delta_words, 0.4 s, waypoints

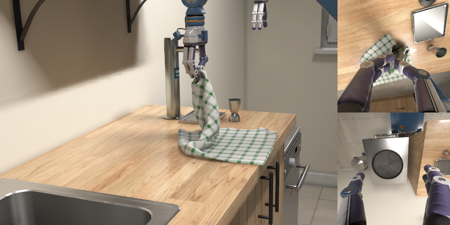R 375 116 1960, 0 100 0, -41 0 -91, 126, tips 0 -75 146, 12 74 147, -12 74 147. L 80 229 1476, 0 100 -1, 65 0 76, 0, tips 0 7 144, 12 -6 147, -12 -10 146. Camera 1340, -1 23 97, 100 4 0

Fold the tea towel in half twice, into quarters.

R right 0 L left 15 down 3 away 6t500491496i500510495m500507497
